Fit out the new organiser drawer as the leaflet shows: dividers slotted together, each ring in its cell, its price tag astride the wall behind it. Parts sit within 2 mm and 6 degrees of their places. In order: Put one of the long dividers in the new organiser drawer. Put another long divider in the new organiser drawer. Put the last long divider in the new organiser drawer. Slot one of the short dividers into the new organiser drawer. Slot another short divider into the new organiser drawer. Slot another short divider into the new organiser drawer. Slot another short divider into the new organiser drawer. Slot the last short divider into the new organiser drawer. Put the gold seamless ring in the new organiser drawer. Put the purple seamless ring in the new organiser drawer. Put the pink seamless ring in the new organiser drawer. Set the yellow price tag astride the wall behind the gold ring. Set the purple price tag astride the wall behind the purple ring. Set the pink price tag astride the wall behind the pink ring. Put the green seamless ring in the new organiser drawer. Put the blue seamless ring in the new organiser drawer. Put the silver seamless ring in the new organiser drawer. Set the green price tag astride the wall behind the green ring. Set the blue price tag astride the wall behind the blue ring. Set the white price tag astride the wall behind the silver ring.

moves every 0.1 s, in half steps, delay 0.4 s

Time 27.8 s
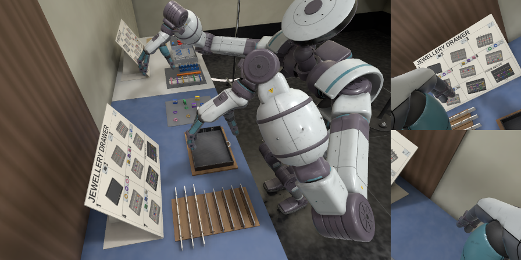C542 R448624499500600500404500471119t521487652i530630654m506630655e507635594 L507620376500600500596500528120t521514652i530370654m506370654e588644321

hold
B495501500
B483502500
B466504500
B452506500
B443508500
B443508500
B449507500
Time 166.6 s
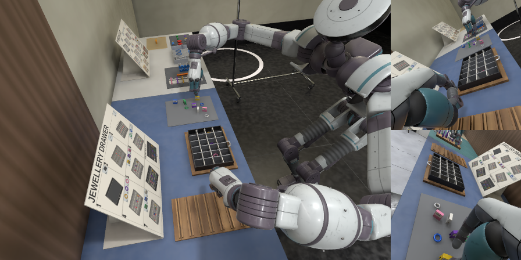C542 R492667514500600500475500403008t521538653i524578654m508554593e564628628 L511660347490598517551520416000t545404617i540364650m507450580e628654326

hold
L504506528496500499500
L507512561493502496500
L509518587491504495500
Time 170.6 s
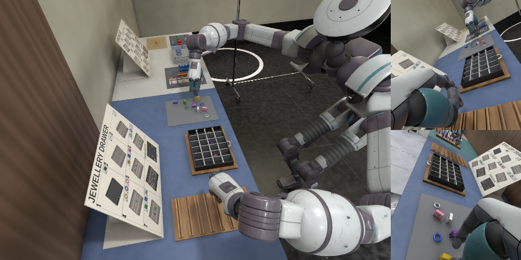C542 R492668514500600500475500403008t521538653i524578654m508554593e564628628 L511659344490598518551521416000t545404617i540364650m507450580e627654326

R499532499
R500530500
R500526500
R500518500
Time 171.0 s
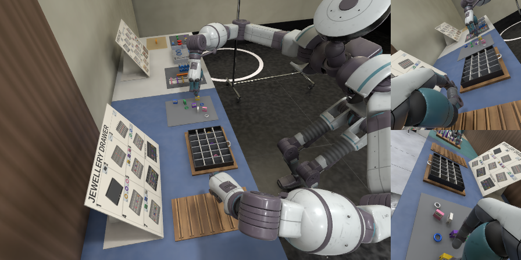C542 R492669514500600500475500403008t521538653i524578654m508554593e564629628 L511659344490598518551520416000t545404617i540364650m507450580e627654326

hold
hold
R500500500
hold
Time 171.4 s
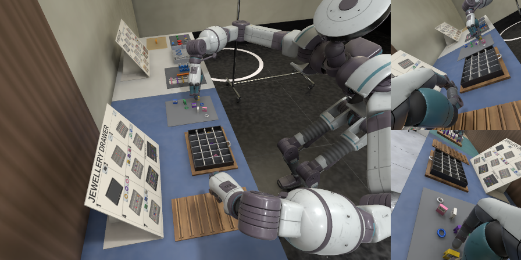C542 R492674514500600500475500403008t521538653i524578654m508554593e564630628 L511659344490598518551520416000t545404617i540364650m507450580e627654326

hold
Rt500503500i499499500
Rt500504500i500497500
Rt500504500
Rt500504500i500497500
Rt500503500i500497500
Rt500503500i500497500
Rt500503500i500497500
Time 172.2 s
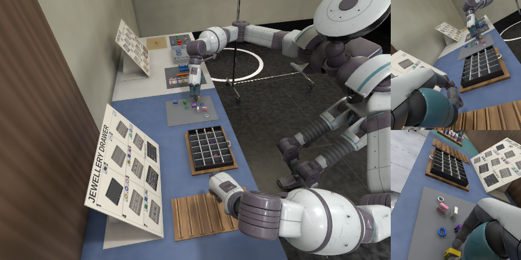C542 R492675514500600500475500403005t521540653i524577654m508554593e565631628 L511659344490598518551520416000t545404617i540364650m507450580e627654326

Rt500504500i500496500
R500488500t500501500i500499500
R500468500t501503499i501496499m500500498
R501452487500508500500t501507497i501493497m500499496
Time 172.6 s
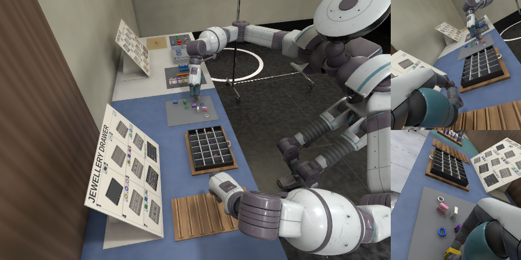C542 R492675514500600500475500403000t521544653i524573655m508554593e565631628 L511659344490598518551520416000t545404617i540364650m507450580e627654326

R504452466500518500500t501508497i501492497e485480489
R509464443500530500500t500509497i501492497m500500496
R508480429500536500500i501492498m501500496
R508494423499540501500t501508498m501500496
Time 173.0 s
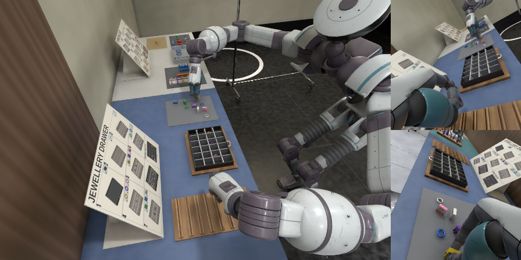C542 R492673514500600500475500403000t521545653i524572655m508554592e564630628 L511659344490598518551520416000t545404617i540364650m507450580e627654326

R508500423500540503500m500500496
R509502425500540503500
R509500422499540501500m500500496e453492451
R509500422497542503500
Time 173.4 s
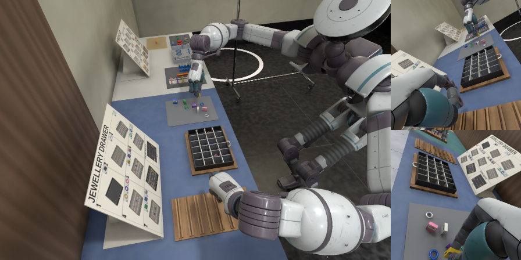C542 R493665504500600500458500409000t521546652i524571654m509554587e560627624 L511659344490598518551520416000t545404617i540364650m507450580e627654326

R509500422499542504500m500501497
R511502420500540503500
R509500419500540503500e438496416
R511500420500540503500m500501499e439492406
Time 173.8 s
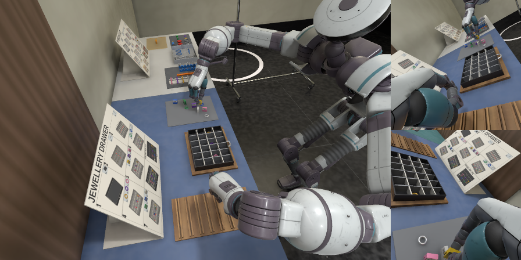C542 R495665489500600500434500425000t521546653i524571655m509554583e552627616 L511659344490598517551520416000t545404617i540364650m507450580e627654326

R511500420500540503500e442490403
R509500422500540503500e444492395
R511502423501542501500e447494389
R509502425501542501500e453494386
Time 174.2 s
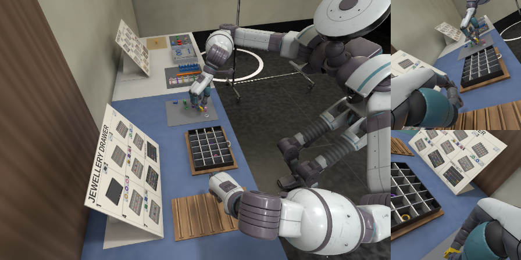C542 R497665473498600499415498447000t521546653i524571655m509555580e540626601 L511659344490598517551520416000t545404617i540364650m507450580e627654326

R508502423501540501500e458494383
R508506432501534501500e467496397
R508510447501526501500
R504510469501516501500
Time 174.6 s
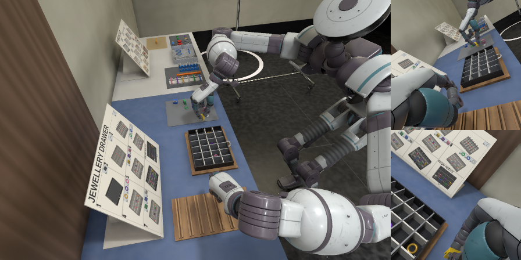C542 R499665458497600499404497473000t521546653i524571655m509556579e530625581 L511659344490598517551520416000t545404617i540364650m507450580e627654326

R502506486
hold
hold
hold
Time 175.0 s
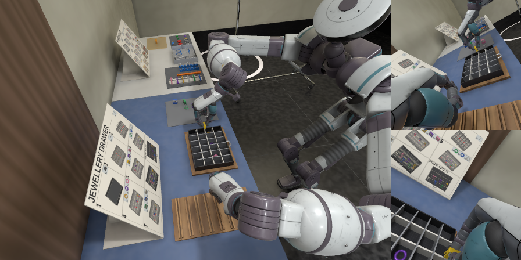C542 R501666444497600500400497496000t521546653i524571655m509556579e523624561 L511660344490598518551520416000t545404617i540364650m507450580e627654326

R501504499499502504500
R503508497496502507500
R503512497
R500510500
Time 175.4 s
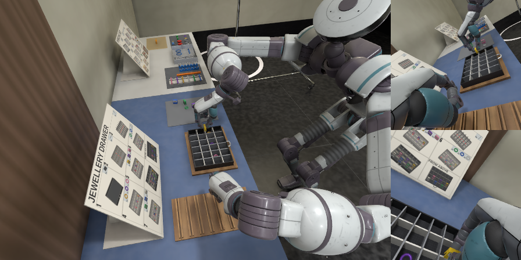C542 R501667442496600500400496499000t521546653i524571655m509556579e523624558 L511659344490598517551520416000t545404617i540364650m507450580e627654326

R500512500
R500514500
R501514501
R500512503
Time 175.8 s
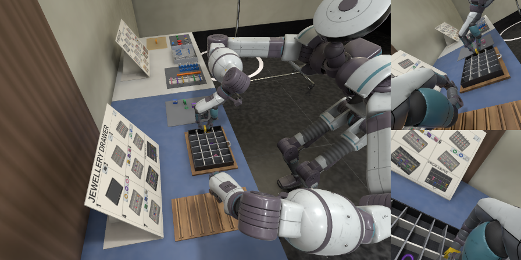C542 R501668442493600499400493500000t521546653i524571655m509556579e523626558 L511659344490598518551520416000t545404617i540364650m507450580e627654326

hold
R500504500
hold
hold
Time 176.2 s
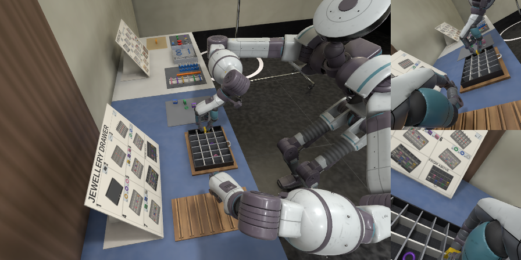C542 R501670442493600499400493500000t521546653i524571655m509556579e523627558 L511659344490598518551520416000t545404617i540364650m507450580e627654326

hold
Rt501504499i501496499
Rt500501500i500499500
Rt500499500i500501500
hold
Rt500499500i500501500
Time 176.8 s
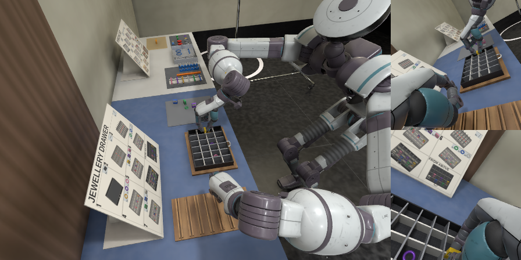C542 R501671442493600499400493500000t521546653i524572655m509556579e523628558 L511659344490598518551520416000t545404617i540364650m507450580e627654326

Rt500499500i500501500
Rt500495500i499505500m500500501
Rt500494500i499505500m500501504
Rm500499508
Rm500499505
R500488503500498500500m500499507
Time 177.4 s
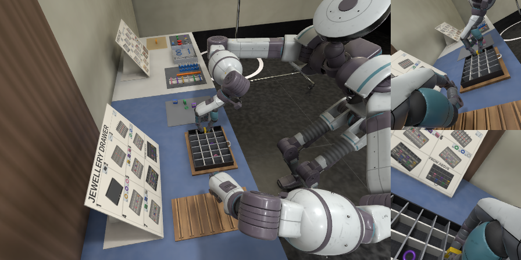C542 R501672442493600499400493500000t521544653i524573655m509556579e523628558 L511659344490598518551520416000t545404617i540364650m507450580e627654326

R498468509500494500500m500499506e503478514
R495460520501484501500m500499505e509472535
R493470531503472500500m500500503
R491486543501464499500
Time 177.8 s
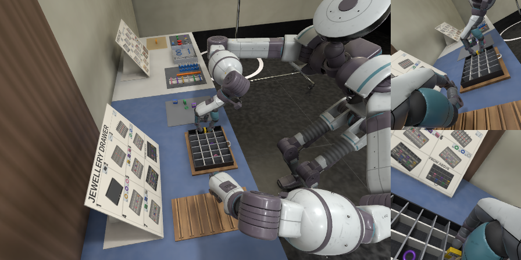C542 R501672442493600499400493500007t521539653i523578655m509555586e523628558 L511659344490598518551520416000t545404617i540364650m507450580e627654326

R488494546500462497500
R488500546500462497500
R489500544501462499500e532502584
R489500544500462500500e535500581
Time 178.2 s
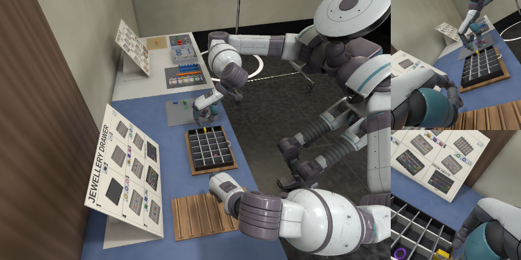C542 R500665447493600499401493486007t521539653i523578655m509554592e524624564 L511659344490598518551520416000t545404617i540364650m507450580e627654326

R489498544499460499500
R488500546500460497500
R488500546500462497500
R489502544500462497500
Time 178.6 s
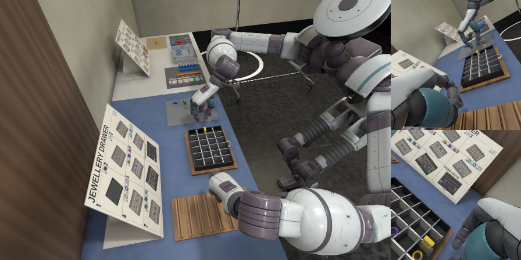C542 R498665456494600499408494461007t521539653i523578655m509554593e530625580 L511659344490598518551520416000t545404617i540364650m507450580e627654326

R491502543500462497500
R489500544501462499500
R489500544501462499500e527498538
R489500544501460499500e526498534
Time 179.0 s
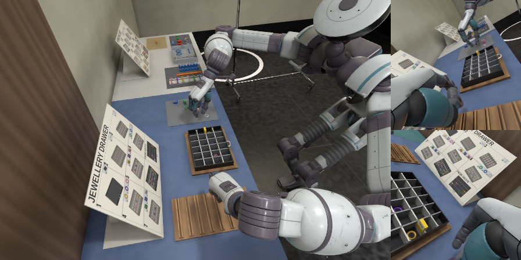C542 R496665464495600498422495438007t521539653i523578655m509554593e536625594 L511659344490598518551520416000t545404617i540364650m507450580e627654326

R488502543501460496500e523500532
R489502544501462496500
R489502544501462499500
R488498543501462499500
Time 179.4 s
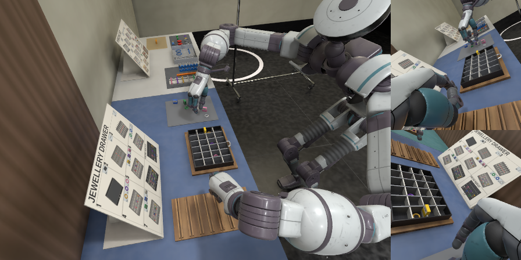C542 R494665473496600498442496419007t521539653i523578655m509554593e542626604 L511659344490598518551520416000t545404617i540364650m507450580e627654326

R489498544501462499500
R489500544503462497500
R489502544503462497500
R488504543503462497500
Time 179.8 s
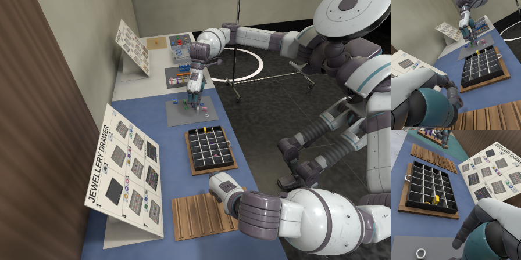C542 R491665482497600498466498406007t521539653i523578655m509554593e546627609 L511659344490598518551520416000t545404617i540364650m507450580e627654326

R488506543503462497500e499500499
R490508537501466499500e495502493
R494514527501476499500e495508493
R498516514501486499500e495508493
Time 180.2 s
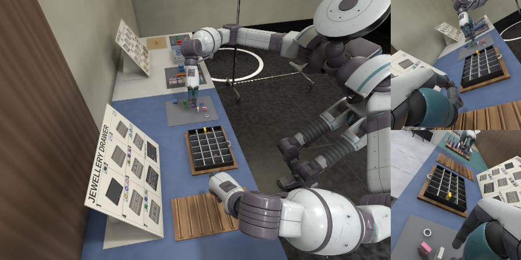C542 R489665491499600499492499400007t521539653i523578655m509554593e548629611 L511659344490598518551520416000t545404617i540364650m507450580e627654326

hold
hold
hold
hold
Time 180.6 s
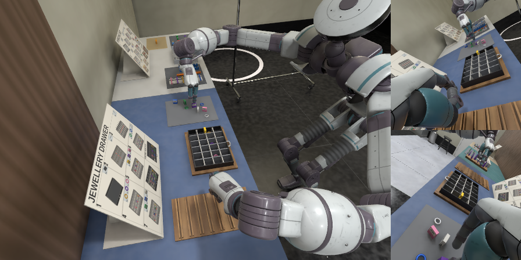C542 R487667497500600499512499401007t521539653i523578655m509554593e548630611 L511659344490598518551520416000t545404617i540364650m507450580e627653326

R499512501500504500500
R497524500500506500500
R497532500
R500530500
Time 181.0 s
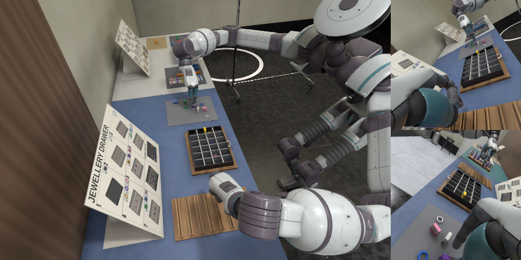C542 R487668498500600500514500401007t521539653i523578655m509554593e547631610 L511659344490598518551520416000t545404617i540364650m507450580e627654326

R500524500500502500500
R501518499
hold
hold
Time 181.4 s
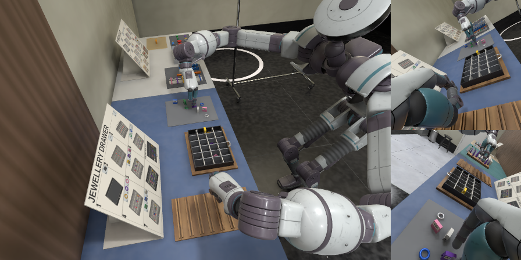C542 R487672498500600500511500401007t521539653i523578655m509554593e548632611 L511659344490598518551520416000t545404617i540364650m507450580e627654326

hold
Rt500501500i500498500
Rt501504500i501494500
hold
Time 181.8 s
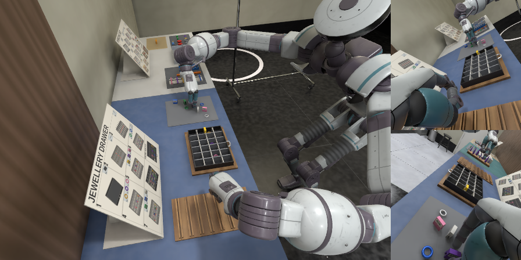C542 R487675498500600500510500401007t521539653i523578655m509554593e548633611 L511659344490598518551520416000t545404617i540364650m507450580e627654326

Rt500504500i501494500
Rt500503500i501494500
Rt500503500i501494500
R500498500t500499500i500498499
R499480501t500504499i500495498m500500499
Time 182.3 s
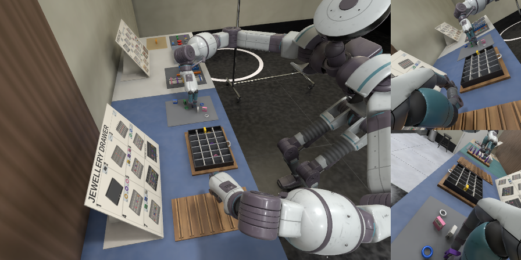C542 R487675498500600500510500401001t522542653i524573655m509554593e548633611 L511659344490598518551520416000t545404617i540364650m507450580e627654326

R499458499t501508498i501493497m500499496e496478499
R502440489500508500500t501510497i502491497e494472497
R507440474500516500500m500500496
R509456457500528500500t501509497i501491497m500500496
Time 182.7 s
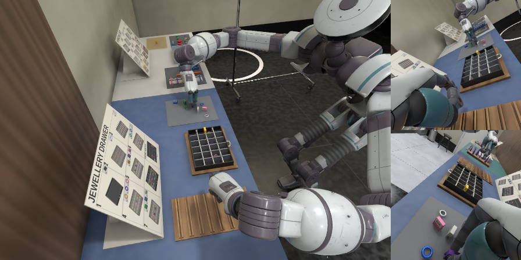C542 R487675498500600500510500401000t521542653i525569655m509554593e548633611 L511659344490598518551520416000t545404617i540364650m507450580e627654326

R510476444499536501500m500500496
R513492439499540501500m500500496
R514496437499540501500
R514500437499540501500m500500496e486484482
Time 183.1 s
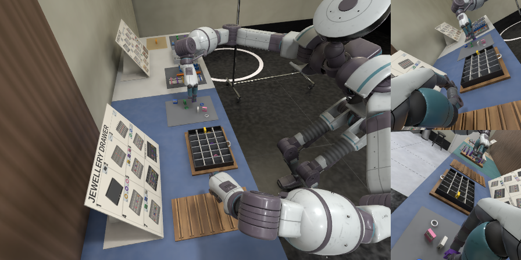C542 R488664494500600500503500400000t522544653i525569655m509554588e547629611 L511659344490598518551520416000t545404617i540364650m507450580e627654326

R514502437499540501500e485482481
R514500437497542503500
R517502437497542503500m500501498
R517500437497540503500
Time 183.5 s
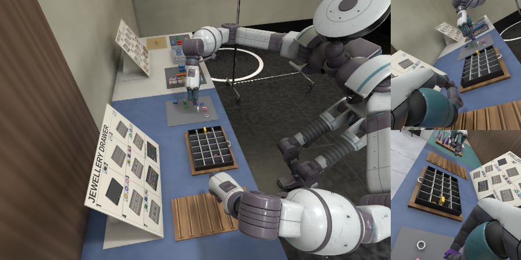C542 R490662482500600500476500403000t522544653i524569655m509554583e545627608 L511659344490598518551520416000t545404617i540364650m507450580e627654326

R516500438499540501500
R514500437499542501500
R516502436500542503500e463486436
R514502437500540503500e463484428
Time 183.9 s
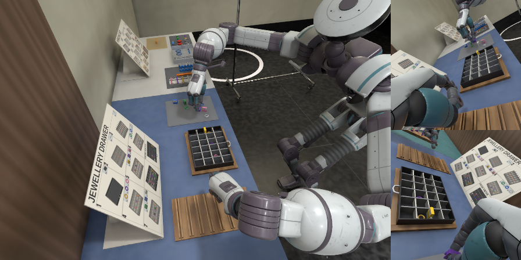C542 R494662470499600499449498414000t522544653i524569655m509555580e541624602 L511659344490598518551520416000t545404617i540364650m507450580e627654326

R514502437500540503500e463488425
R513500439499540501500e465486422
R513502439500540503500
R513498439500542503500
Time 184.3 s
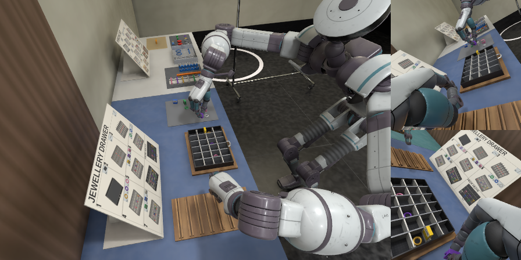C542 R497662457498600499427498432000t522544653i524569655m509555579e535622592 L511659344490598517551520416000t545404617i540364650m507450580e627654326

R514502437500542503500
R513502436500540503500
R514504434501540501500e476488393
R516506436501542501500e480490392
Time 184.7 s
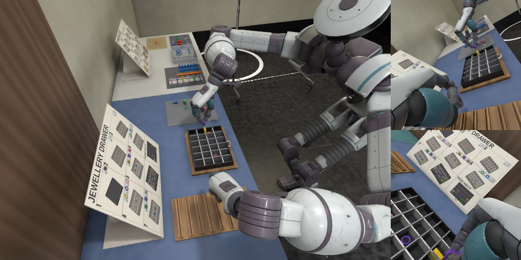C542 R499662445497600498411496455000t522544653i524569655m509555579e528619576 L511659344490598517551520416000t545404617i540364650m507450580e627653326

R514510440501540501500e485494394
R511520456501528501500e491504427
R506528476501516501500e497510453
R501524493
